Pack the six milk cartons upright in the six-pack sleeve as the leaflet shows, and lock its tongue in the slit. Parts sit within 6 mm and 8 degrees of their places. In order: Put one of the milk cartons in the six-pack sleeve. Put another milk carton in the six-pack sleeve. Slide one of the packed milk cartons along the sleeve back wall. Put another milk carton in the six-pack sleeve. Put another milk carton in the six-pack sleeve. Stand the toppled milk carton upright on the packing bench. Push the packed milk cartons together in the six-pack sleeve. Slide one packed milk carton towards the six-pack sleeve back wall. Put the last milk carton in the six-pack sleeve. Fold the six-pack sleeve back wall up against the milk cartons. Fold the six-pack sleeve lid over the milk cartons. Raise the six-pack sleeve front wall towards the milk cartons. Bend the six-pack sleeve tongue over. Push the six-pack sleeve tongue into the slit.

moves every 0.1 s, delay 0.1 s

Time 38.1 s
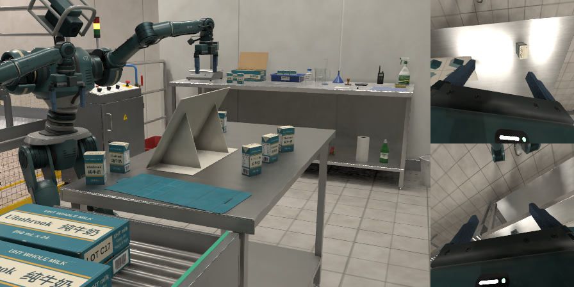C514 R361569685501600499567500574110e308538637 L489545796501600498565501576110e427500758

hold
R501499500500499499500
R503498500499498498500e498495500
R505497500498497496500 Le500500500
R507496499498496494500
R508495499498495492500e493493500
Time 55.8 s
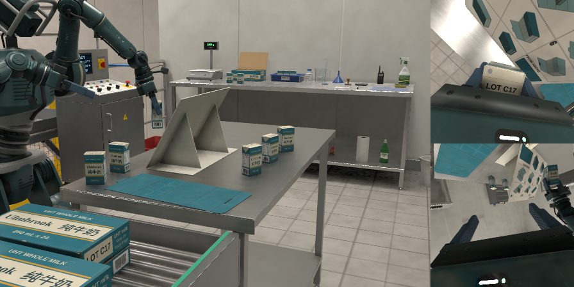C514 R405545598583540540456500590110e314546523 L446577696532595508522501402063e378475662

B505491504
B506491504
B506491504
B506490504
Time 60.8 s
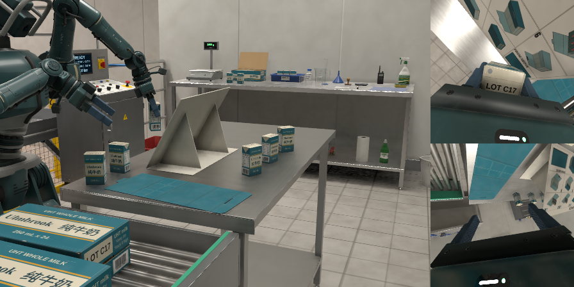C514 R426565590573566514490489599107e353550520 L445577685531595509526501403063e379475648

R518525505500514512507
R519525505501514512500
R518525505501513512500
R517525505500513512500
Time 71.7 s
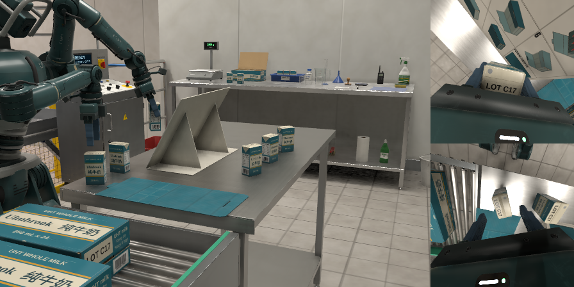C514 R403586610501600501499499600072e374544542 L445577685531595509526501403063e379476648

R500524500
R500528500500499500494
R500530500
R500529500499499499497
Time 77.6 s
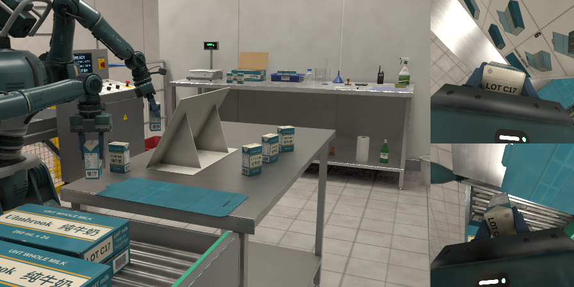C514 R412590577500600498600500508040e359547524 L446577685531595509526501403063e379476648

hold
L500500502
L503502510503498499500
L509507526509496498500e517505500
L514511544515494497500
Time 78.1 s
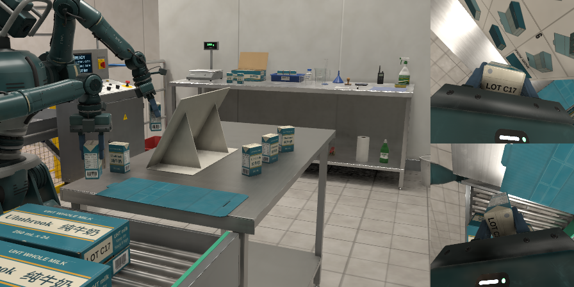C514 R412590577500600498600500508040e359547524 L446577688532594513528504404063e382477648

L515513561520492496500
L513511572524492496500
L511506579528493496500
L507500578529494497500
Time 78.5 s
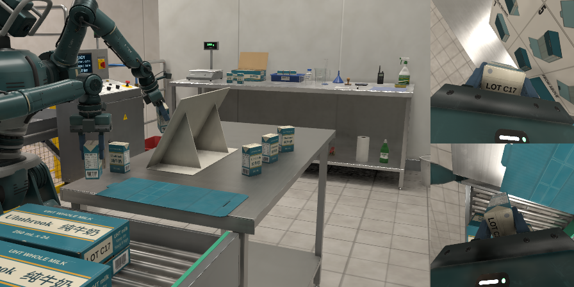C514 R412590577500600498600500508040e359547524 L452582715533584543538530413063e398486650

L503495570528495498500
L501491557525497498500
L500491540519499499500
L499493522511500500500
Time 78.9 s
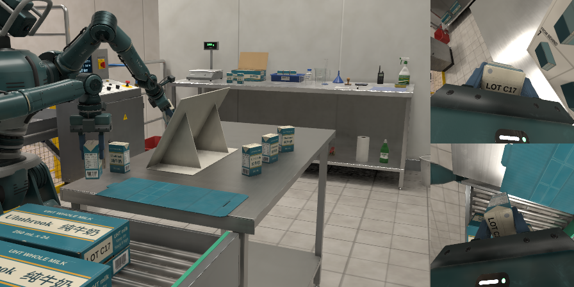C514 R412590577500600498600500508040e359547524 L453580742531561573544559432063e410498651

L499496508
hold
hold
hold
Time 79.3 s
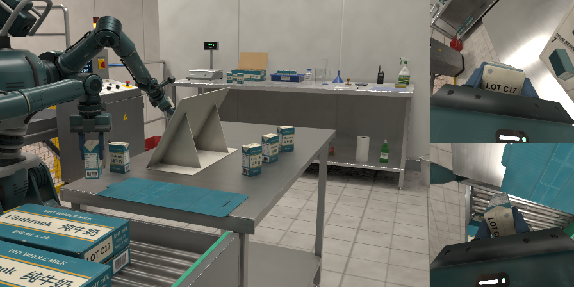C514 R412590577500600498600500508040e359547524 L453579745531557576544563435063e411499651

hold
L500498501
L501497503501501500500
L502495505501503501500
L504493506501505502500
L506489509502507502500
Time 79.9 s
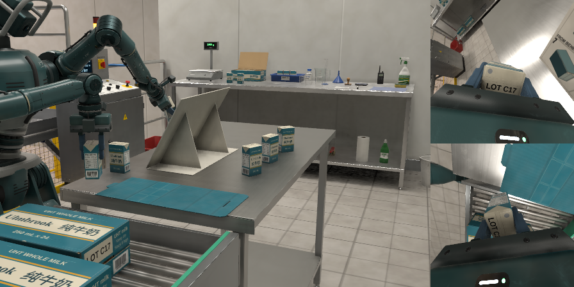C514 R412590577500600498600500508040e359547524 L453578747533556576541564435063e411495655

L508487512503509502500
L510484515504511503500e496475535
L513481516505514505500
L516477517507517506500
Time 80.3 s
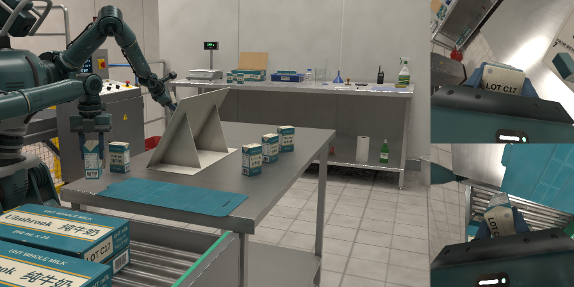C514 R412590577500600498600500508040e359547524 L458572752541555573528568433063e409486669

L518475517510519507500e489479538
L520473516514522508500
L522471514518525508500
L523470511524527509500e491490527
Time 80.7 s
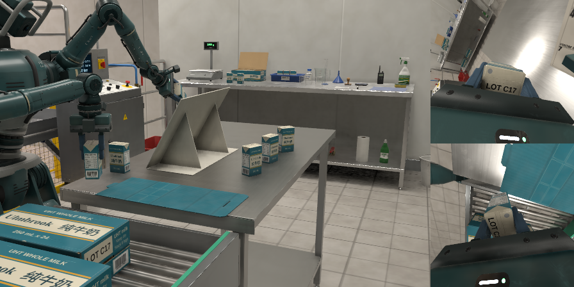C514 R412590577500600498600500508040e359547524 L465563759554550568504579438063e405479680

L525469507532530508500
L523471501538529506500e506505509
L518476496539526503500e513512501
L513481493536521499500e517516499
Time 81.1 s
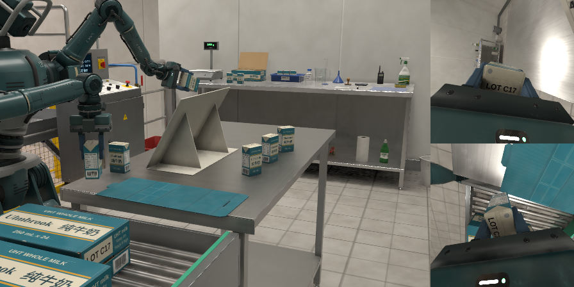C514 R412590578500600498600500508040e359547524 L476550761575530558476595482063e404478689

L509484491533518496500e518517503
L506485491532516494500e517517508
L503486492531514493500e515516514
L501487492530513491500e512515520
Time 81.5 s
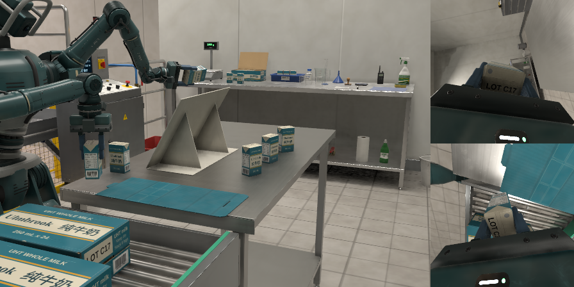C514 R412590577500600498600500508040e359547524 L480542756591498540483588543063e412486692

L499487492528513490500e509513527
L495487493527513489500e504511533
L491488494526512488500e499510539
L487490495524511487500e494509543
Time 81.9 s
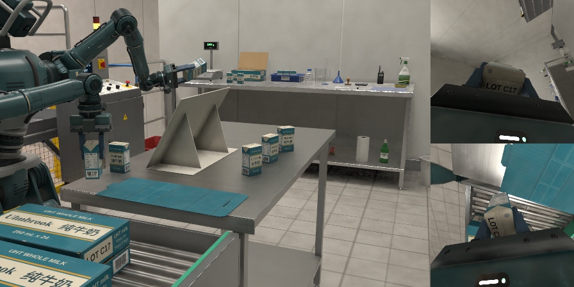C514 R412590577500600498600500508040e359547524 L479537752595473517505564577063e414491705

L484491497520510488500e490506542
L482494498516509490500e489505536
L482496498512508492500e488504529
L483498497509506494500e489503523
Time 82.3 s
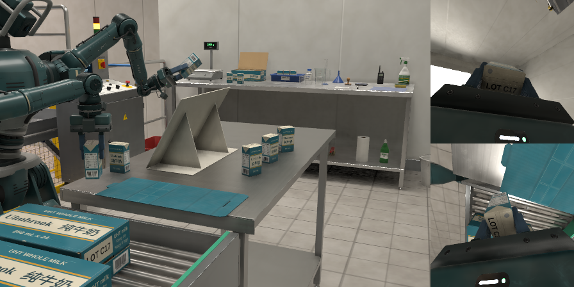C514 R412590578500600498600500508040e359547524 L473535751591458496522540589063e411493718

L485499498506505496500e490502518
L488499498504504497500e493501514
L491500499503503497500
L494499499e497501506
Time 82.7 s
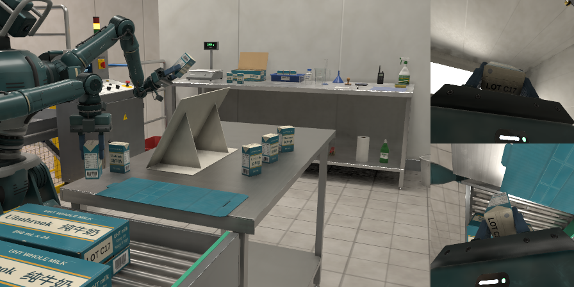C514 R412590577500600498600500508040e359547524 L466535749587453484532528590063e407494726

hold
hold
hold
L504497499501500501500e498497499
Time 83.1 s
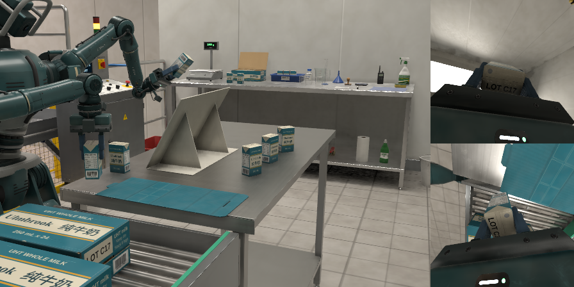C514 R412590577500600498600500508040e359547524 L465535749586453482533527590063e406494727

L507495499502500503500
L509492498503500504500e496491494
L511491498503500505500
L514490498504499506500
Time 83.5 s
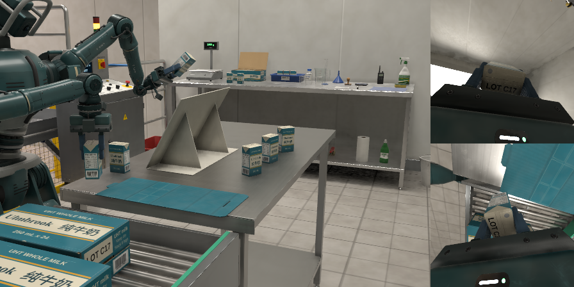C514 R412590577500600498600500508040e359547524 L468533749588457481532526591063e405491724

L517489498505499507500
L519487497506498507500
L521485496507497507500
L524482495508496508500
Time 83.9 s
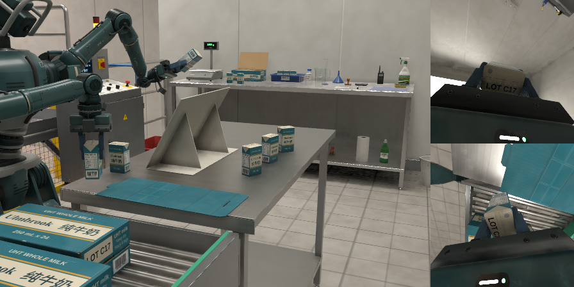C514 R412590577500600498600500508040e359547524 L475529748592467480529523593063e406487718

L526480495509495509500e498486471
L527478493510493509500
L528476491511492508500
L529476488511490507500e500491460
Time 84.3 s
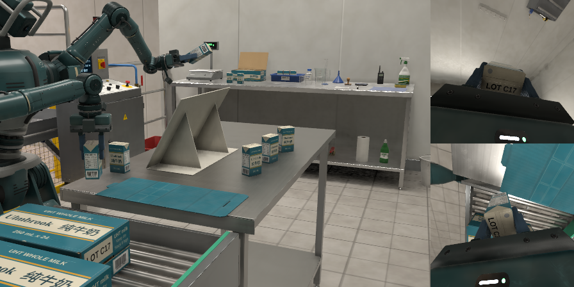C514 R412590578500600498600500508040e359547524 L486521746597482484519514597063e406482706

L530477486512489506500
L529478483512489505500
L528479481513489505500e500502458
L526480480513488504500
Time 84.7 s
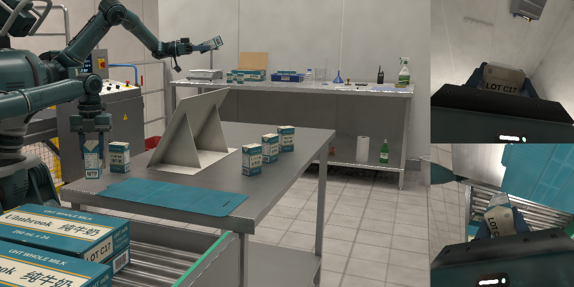C514 R412590577500600498600500508040e359547524 L500511740600495498502496600063e407480684

L525481478513488503500
L525481475513488502500e502512460
L524483472514488502500
L523484470514489501500
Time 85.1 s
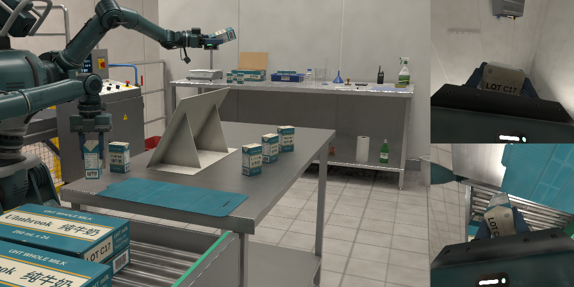C514 R412590577500600498600500508040e359547524 L512504730599499515485477596063e408485667

L524484469515490500500
L524485466515491499500e507528469
L523486464515491498500
L522487463516492497500
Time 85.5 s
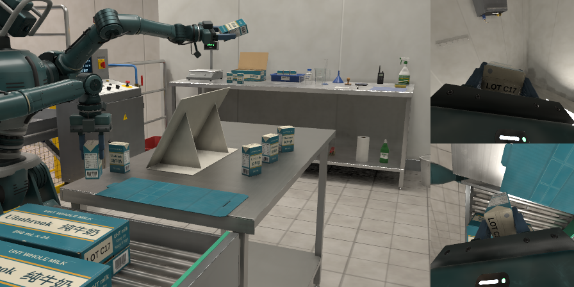C514 R412590577500600498600500508040e359547524 L523498717596495529472457586063e411497653

L521489462516493497500
L519492463516494495500
L516494465517496494500
L513497467517498494500
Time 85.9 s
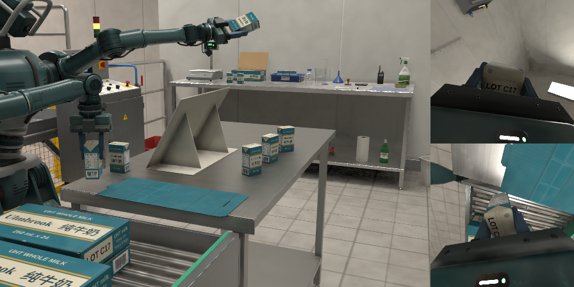C514 R412590577500600498600500508040e359547524 L531494704592485536462442572063e415511646

L509498469516499493500
L506499469516501492500
L504501468516502492500
L501502468516503492500
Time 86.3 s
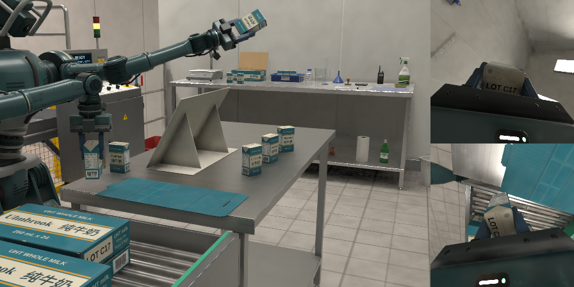C514 R412590577500600498600500508040e359547524 L536494688589466530455429554063e420539646

L499503468516505493500
L497503468516506493500
L495503469516506493500
L493504471516506494500
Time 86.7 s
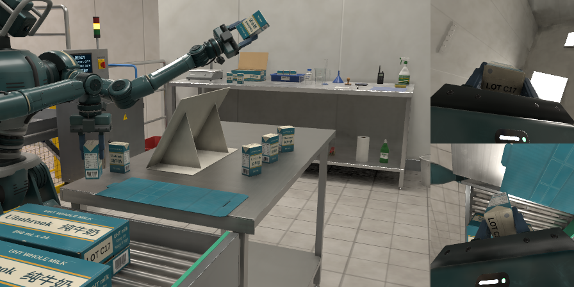C514 R412590577500600498600500508040e359547524 L536496676587454517452423542063e421554651

L491503474515506494500
L490502478514506495500
L490502481513505496500
L490501483512505496500
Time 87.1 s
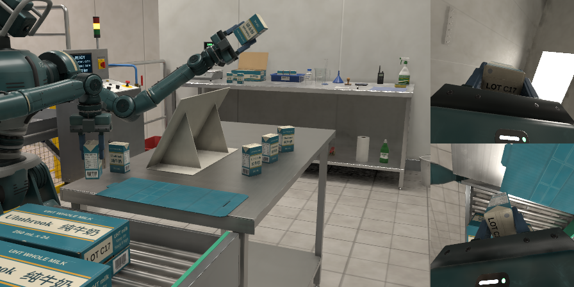C514 R412590577500600498600500508040e359547524 L533500663584447496450418527063e422569665

L491501485511505496500
L492502487509504498500e501509519
L492501489508503498500
L492500489507503498500
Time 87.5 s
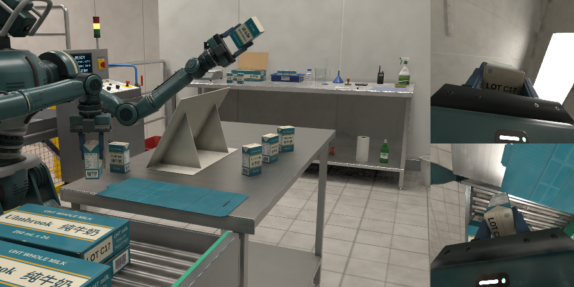C514 R412590578500600498600500508040e359547524 L530501657582446482448416518063e422574674

L494501492506503499500e500504512
L495501494505503499500
L496501495504502499500
L498500497
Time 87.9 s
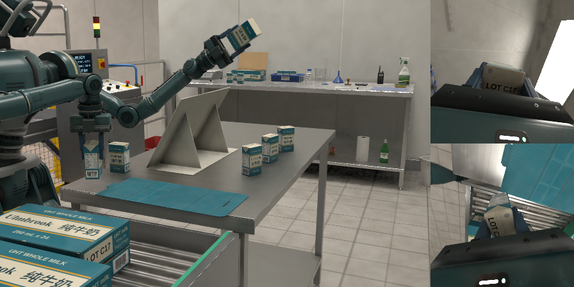C514 R412590577500600498600500508040e359547524 L528502653580446474448416513063e422575679

hold
hold
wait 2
L499498501
hold
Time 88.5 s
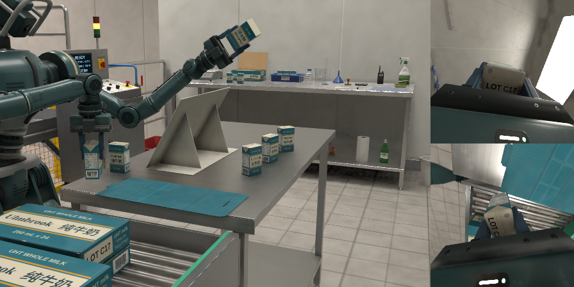C514 R412590577500600498600500508040e359547524 L527503653580447473448415512063e422575679

hold
hold
L498500498501501500500
L496501496503502500500
L495502494504502500500
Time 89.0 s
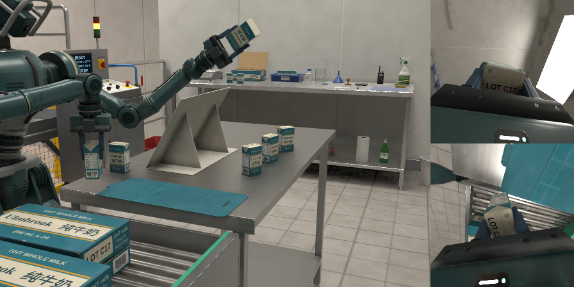C514 R412590577500600498600500508040e359547524 L527503652580447472448415512063e422576679

L495503493505502500500
L493504491506503500500
L491504489508504500500
L490506487509505501500e499502513
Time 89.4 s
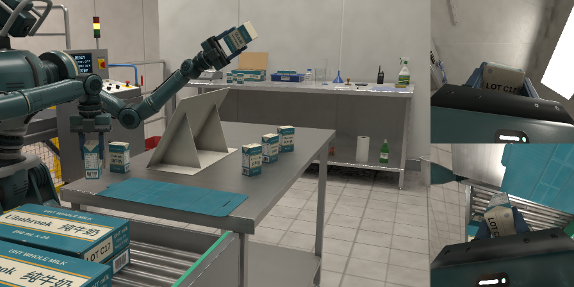C514 R412590577500600498600500508040e359547524 L524505648579451463449414505063e422577685

L490508487510505502500
L488509485510506502500
L487508485511506502500
L485509483513506502500
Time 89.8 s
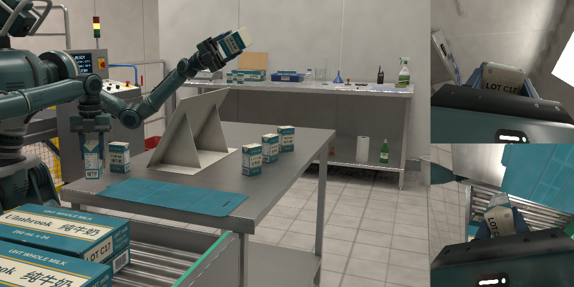C514 R412590577500600498600500508040e359547524 L519509642577461450453412496063e421577691

L484511482514507503500
L482512481515507503500
L479512481515507504500e501496513
L477511482515508504500
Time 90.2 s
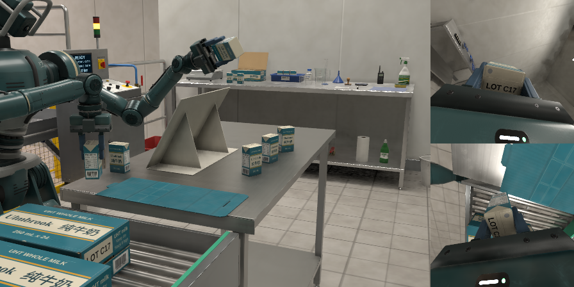C514 R412590577500600498600500508040e359547524 L513514635574475437456412483063e421576697

L476512482515508504500
L476512484516507504500
L475513484516507504500
L474513484516507504500e503492505
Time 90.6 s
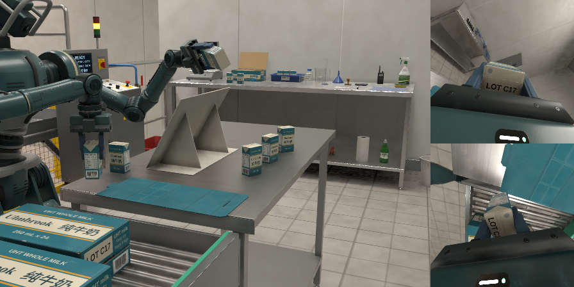C514 R412590577500600498600500508040e359547524 L503520628567496426459415467063e422573702

L473514484516507504500
L472515485516507504500
L472515486516507504500
L472516487516507504500
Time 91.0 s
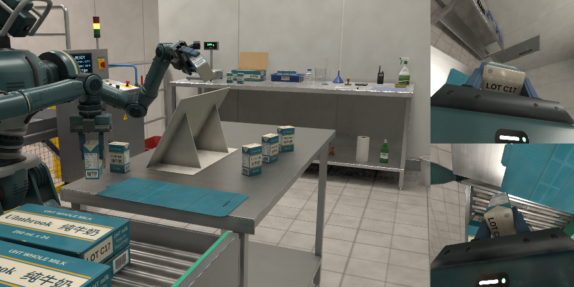C514 R412590577500600498600500508040e359547524 L491526621559519421460422451063e424569704

L473515489515506504500
L483510494509503502500
L493503498503501501500
hold
